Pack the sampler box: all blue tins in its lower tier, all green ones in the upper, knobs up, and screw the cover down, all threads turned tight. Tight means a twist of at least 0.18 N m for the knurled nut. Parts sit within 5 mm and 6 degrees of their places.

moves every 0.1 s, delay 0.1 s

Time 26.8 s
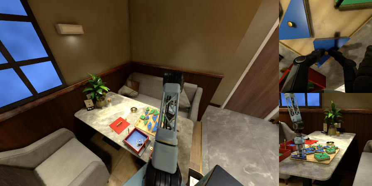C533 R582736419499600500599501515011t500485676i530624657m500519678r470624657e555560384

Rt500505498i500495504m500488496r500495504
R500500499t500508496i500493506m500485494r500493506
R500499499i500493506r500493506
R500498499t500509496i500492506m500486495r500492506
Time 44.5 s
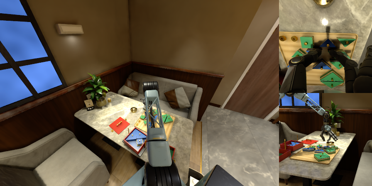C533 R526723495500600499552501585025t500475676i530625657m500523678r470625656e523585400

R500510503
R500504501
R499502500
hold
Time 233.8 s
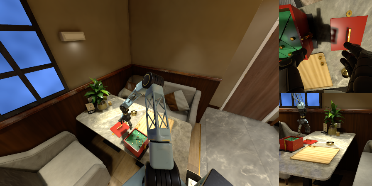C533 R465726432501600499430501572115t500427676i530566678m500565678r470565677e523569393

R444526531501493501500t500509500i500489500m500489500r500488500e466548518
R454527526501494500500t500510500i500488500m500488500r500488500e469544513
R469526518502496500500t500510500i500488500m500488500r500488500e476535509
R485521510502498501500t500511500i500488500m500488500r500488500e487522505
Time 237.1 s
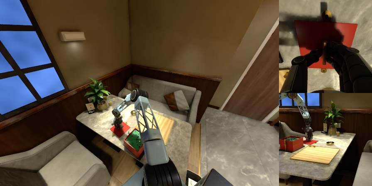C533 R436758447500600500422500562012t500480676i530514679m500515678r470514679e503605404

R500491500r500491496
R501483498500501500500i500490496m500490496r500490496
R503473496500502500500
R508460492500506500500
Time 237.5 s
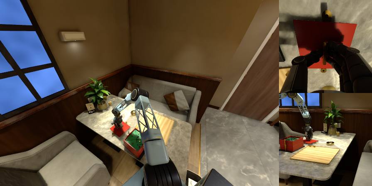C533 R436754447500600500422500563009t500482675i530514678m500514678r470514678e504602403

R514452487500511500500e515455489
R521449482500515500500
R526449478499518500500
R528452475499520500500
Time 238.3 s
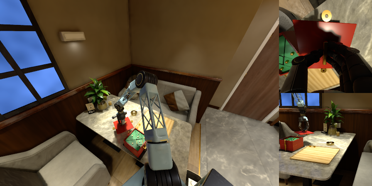C533 R452720433500600501453499588008t500482675i530514678m500514678r470514678e515561387

R545488460498531500500
R545492459499532499500
R545493459499532499500e502471473
R544494459499532499500e503475475
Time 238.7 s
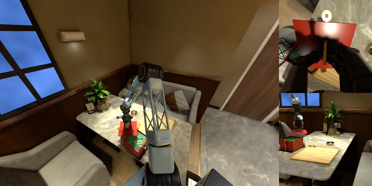C533 R471713415500600501501499600008t500482675i530514678m500514678r470514678e518545375

R544496461499532500500
R541501464499530500500
R537506467499526499500
R526513477499518499500
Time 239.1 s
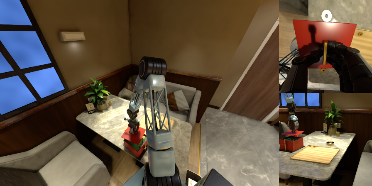C533 R487712401499600500540500592008t500482675i530514678m500514678r470514678e519535365

R514517487500510499500
R505514495
R501508498
R501503500
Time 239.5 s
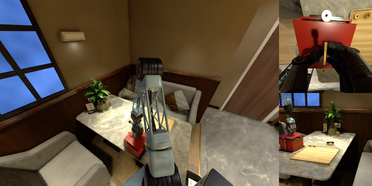C533 R497718393500600500560500580008t500482675i530514678m500514678r470514678e515537366

R500501500
R499500500
hold
hold
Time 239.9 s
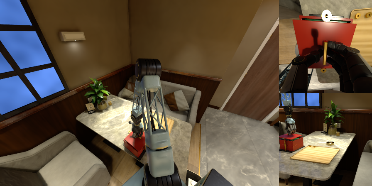C533 R497719393500600500560500580008t500482675i530514678m500514678r470514678e513538367

hold
R495500503502500498500e486501498
R489501507504500496500e470501495
R488501507503500496500
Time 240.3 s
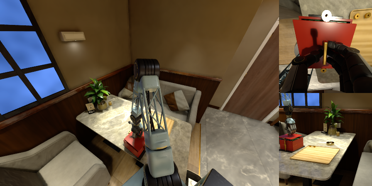C533 R496719393501600501560499580008t500482675i530514678m500514678r470514678e511538367

R492501505
hold
R500501501
hold
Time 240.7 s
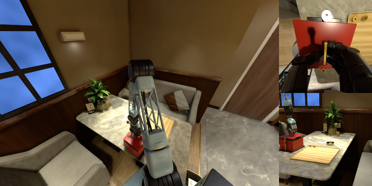C533 R493720396505600504560494580008t500482675i530514678m500514678r470514678e504539366

hold
hold
R500500500
R500501499
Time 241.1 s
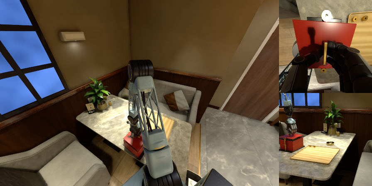C533 R493720396505600504560494580008t500482675i530514678m500514678r470514678e504539367

R500502499
R500502500r500489495
R500501501
hold
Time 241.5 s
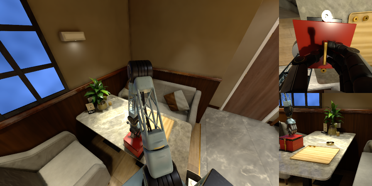C533 R493721396505600504560494580008t500482675i530514678m500514678r470514678e503540367

R501499500
R501499499
R500500498
R499500498
R498500499
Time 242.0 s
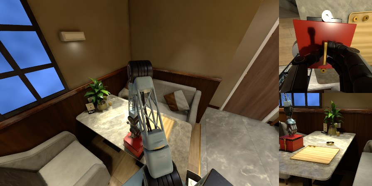C533 R493722395504600504560494580008t500482675i530514678m500514678r470514678e503540367

R498500501
R500500501
R501500500
R502500499
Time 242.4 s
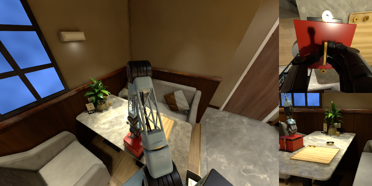C533 R493722395505600504560494580008t500482675i530514678m500514678r470513678e502540368

R501500500
hold
hold
R500498500
R501495499
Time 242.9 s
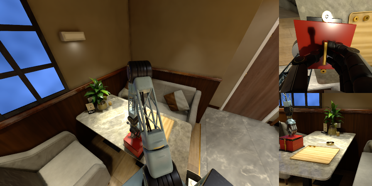C533 R493722395505600503560494580008t500482675i530514678m500514678r470513678e502540368

R501491500
R501489500
R500490500
R501493498
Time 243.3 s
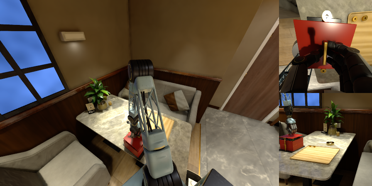C533 R494719396505600504560494580008t500482675i530514678m500514678r470513678e504538366

R505495495
R509497493
R508498493
R505500495
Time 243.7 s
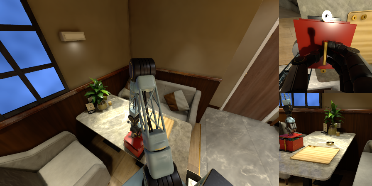C533 R496717394505600504560494580008t500482675i530514678m500514678r470513678e506536364

R502501498
R501501499
hold
R500500500
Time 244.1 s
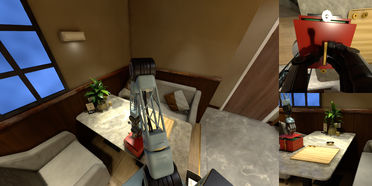C533 R497718393504600504560494580008t500482675i530514678m500514678r470513678e506536364

hold
hold
hold
R497502504500499502500
R494504509500499503500
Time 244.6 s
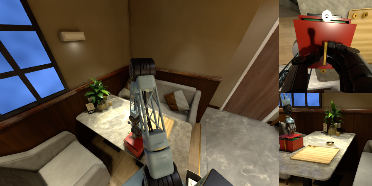C533 R497718393505600504560494580008t500482675i530514678m500514678r470513678e506536364

R493504510
R494502506
R496501502
R498501501
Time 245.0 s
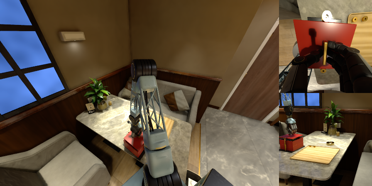C533 R494720396502600503559496581008t500482675i530514678m500514678r470513678e508539367

hold
hold
hold
R500499498
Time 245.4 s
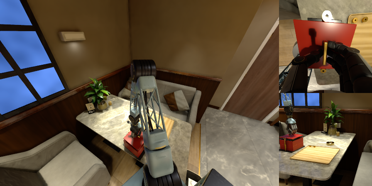C533 R494720396502600504559496581008t500482675i530514678m500514678r470513678e507539368

R499500498501500499500
R498501498
R498501499
R501501500
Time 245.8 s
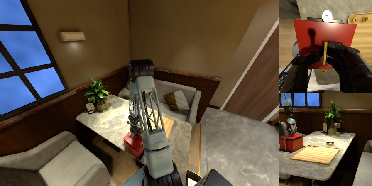C533 R493721396503600504559495581008t500482675i530514678m500514678r470513678e504539367

hold
R500500500
R500500501
R501500500
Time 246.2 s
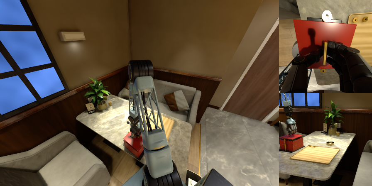C533 R494721396503600505559495581008t500482675i530514678m500514678r470513678e504539367

R501500499
R500500498
R498500498
R498500500
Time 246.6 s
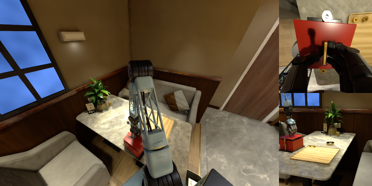C533 R494722395503600505559495580008t500482675i530514678m500514678r470513678e504540367

R498500501
R499500501
R500501500
Rt500517493i500489496m500490497r500490497
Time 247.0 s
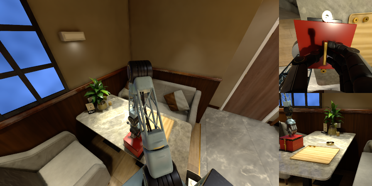C533 R493722395503600504559495581008t500482675i530514678m500514678r470513678e503540368

hold
hold
hold
R500504500
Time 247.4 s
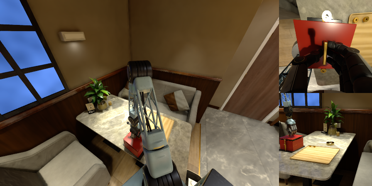C533 R493722395503600505559495580009t500482675i530514678m500514678r470513678e502540368

R500508500
R499510500
R499507500
R500503499
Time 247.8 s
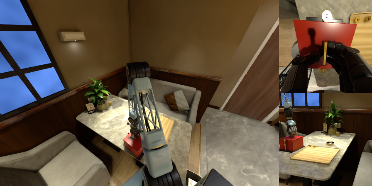C533 R493726395503600504559495580009t500482675i530514678m500514678r470513678e501543369

hold
R500500499
hold
R500501499t500513495i500492497m500493497r500493497
R500501499497500501500t500505498i500497499m500497499r500497499
R500500500495500503500t500499500i500501500m500501500r500501500
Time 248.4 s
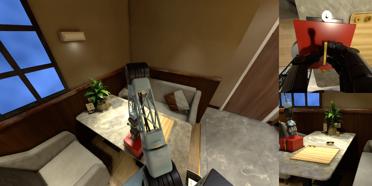C533 R493726396503600505559495580009t500482675i530514678m500514678r470513678e500544370

hold
Rt500499500i500501500
Rt500499500m500501500r500501500
R500499500t500497500i500503500m500503500r500503500
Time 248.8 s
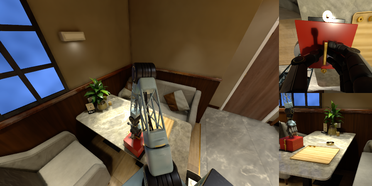C533 R493726396501600500559499581013t500480676i530517678m500516679r470516679e509544373

R501497501t500493500i500507499m500508499r500508499
R500494500t500491500i500510499m500511499r500511499
R500486500t500494500i500508500m500508500r500508500
R500478500i500504500m500504500
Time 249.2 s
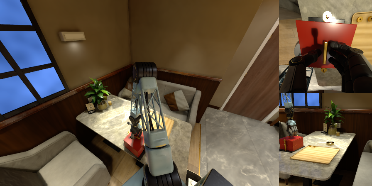C533 R493725396500600500559500581024t500475676i530522678m500522678r470522678e510543372

R500475500
R501479500
R500487501
R500494501
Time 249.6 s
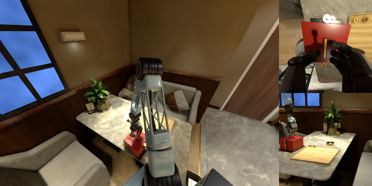C533 R494715396500600501559499581031t500472676i530526678m500526678r470526678e515537366

hold
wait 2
Rt500497501i500505502m500503501r500505501
Rt500482506i500524505m500518505r500523504
Rt500458506i500555502m500535505r500566498
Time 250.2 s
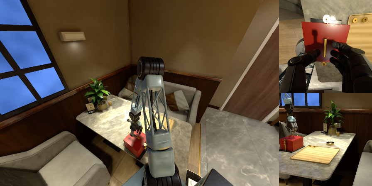C533 R493714396500600500559500581032t500471676i530527678m500527678r470527678e516536365

Rt500443500i500582485m500553500r500577488
Rt500452495i500565481m500547495r500564480
Ri500535483r500534483
Rt500486495i500515490r500517489
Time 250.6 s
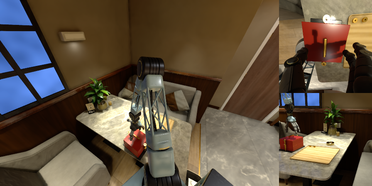C533 R493714396500600500559500581133t500421681i530604672m500577682r470603672e516536365

Ri500513490r500510493
Ri500510492m500502500r500508493
R501500504500499500500t500501499m500496500r500506495
R502501512500497500500t500506500m500492500
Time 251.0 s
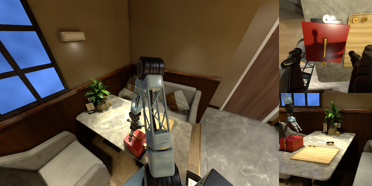C533 R493714396500600500559500581152t500409676i530622660m500590678r470621660e516536365

R503504526499495500500t500509500m500489500
R505507544499492501500t500510500m500490500
R507509557500489501500t500510500m500490500
R508512563500487500500t500508500m500490500
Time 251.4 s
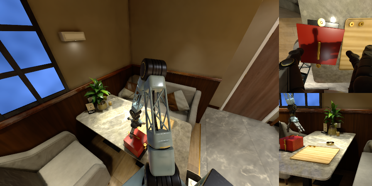C532 R495716406500600499553500585138t500417676i530622659m500578678r470625656e522540371

R507516565501487500500t500507500m500489500
R507521566501487500500t500506500m500489500
R509526564501487500500t500507499m500489500e522545532
R510531561501488500500t500507499m500489500
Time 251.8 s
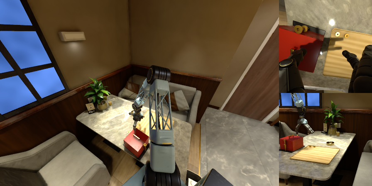C533 R497722433500600499536501593116t500426677i530622659m500565678r470625656e532554383

R510538556501489500500t500508499m500489500
R507544550501490500500t500508500m500488500
R504545538502492500500t500509500m500488500
R502538523t500510500m500488500
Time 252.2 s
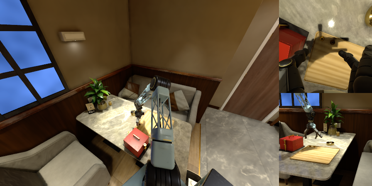C533 R501737456500600498520502598094t500435676i530622659m500552678r470625656e539577396

R501527510502498500500t500510500m500489500e499524509
R500515503t500510500m500489500
R501507500t500509500m500488500
R500502500t500509500m500489500
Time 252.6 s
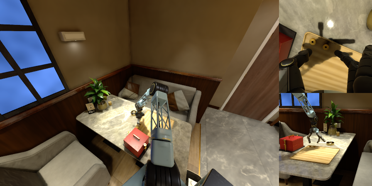C533 R502750462500600499516501599070t500445676i530622659m500538678r470625656e539589401

Rt500510500m500495500
Rt500511500m500496500
Rt500512500
Rt500512500
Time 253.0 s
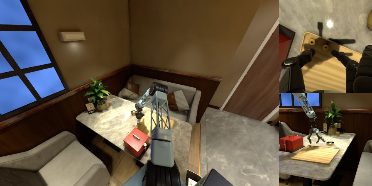C533 R502750462500600500516500599050t500456676i530622659m500529678r470625656e538589401

Rt500501500m500498500
Rt500505498i500501499m500491497r500497503
R500501500t500502500i500503497m500501500r500499500
R501506500t500505500
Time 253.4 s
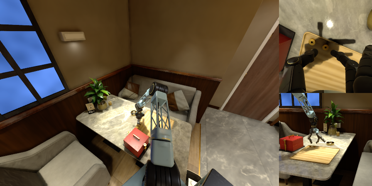C533 R502750462500600500516500599038t500464676i530622659m500525678r470625657e538589401

R502511500i500503497
R501512500m500498499r500503498
R500510500t500502500i500504496m500501500r500505496
R499511500
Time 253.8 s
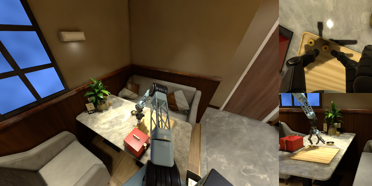C533 R502753462500600499516500599036t500468676i530621660m500527678r470620661e538592402

R500515500
R500516499t500501500
R500514499t500501500i500504497m500499500
R500509500t500501500m500498500
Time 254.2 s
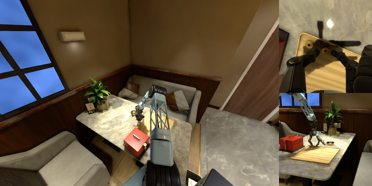C533 R502759462500600499516501599035t500469676i530621660m500528678r470624657e537597404

R500506500t500504499i500501499m500493498r500498502
R500503500t500502500i500501499m500498500r500500499
R500502500t500504500m500496500
Rt500504500i500501499m500497501
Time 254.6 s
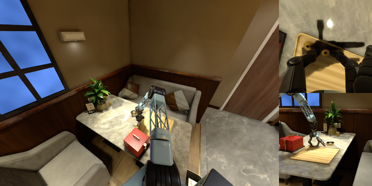C533 R502762463500600499516500599029t500471675i530624658m500524677r470624658e536599404

hold
Rt500505500m500496500
Rm500495500
Rt500504500m500499500
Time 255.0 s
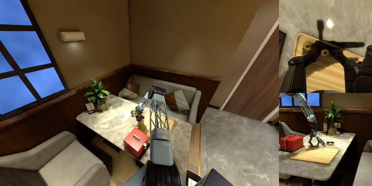C533 R502762463500600500516500599025t500473676i530624657m500522678r470619662e537599404

R500502499t500502500m500497499
R500501499t500505498i500495504m500492497r500503498
R500501500t500508497i500493506m500486495r500498501
Rt500509497i500493506m500486495r500494505
R500499500t500509497i500492506m500486495r500492506
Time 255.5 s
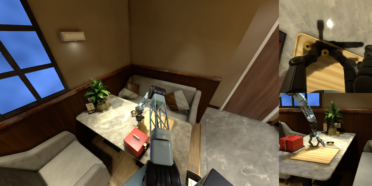C533 R502762463500600499516501599021t500475675i530620661m500520678r470619662e537599404

R500498499i500492506r500492506
R500497499i500492506r500493505
R499495500i500492505
R499491501i500492505r500501499
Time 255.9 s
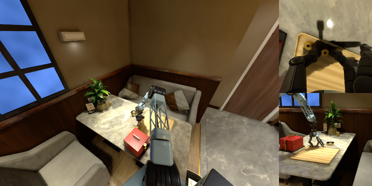C533 R502761462500600500516500599021t500475675i530611668m500519678r470607671e536598404

R498481499500498500500i500492505e506487496
R497471496500494500500i500492504r500502499
R495462491500481500500
R491460485500468500500
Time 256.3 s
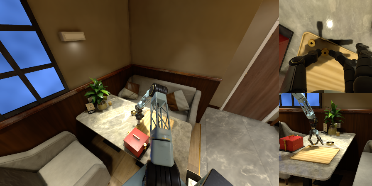C533 R501752461500600500510500600021t500475675i530600674m500519678r470604673e538592402

R489465479500458500500i500496502
R487472476499453500500e519480489
R486476475499451500500e520486491
R485477475499451500500e519487491
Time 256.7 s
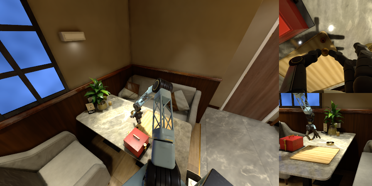C533 R496739453500600501450500587021t500475675i530596676m500519678r470606671e544580397

R485477474499451500500e517488491
R485477475499452500500e516489491
R486476475499452500500e515489491
R485477475499452500500e516490491
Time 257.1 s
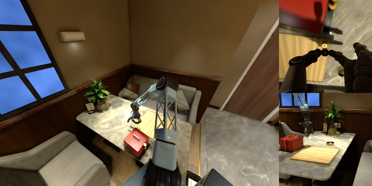C533 R490729442500600501406500534021t500475675i530595676m500519678r470606671e550575393

R485479475500451500500e514494493
R485482476500451500500e512496494
R485484476499452500500e511497495
R484485475499452500500e510499497
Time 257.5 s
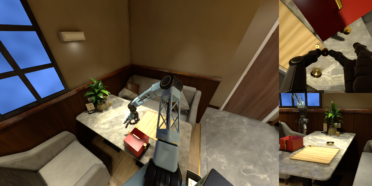C533 R484720431500600501407500464021t500475675i530595676m500519678r470606671e556571390

R484488474499452500500e509501498
R485491474499451500500e506504500
R484493475500451500500e506505501
R485495476500452500500e505506502
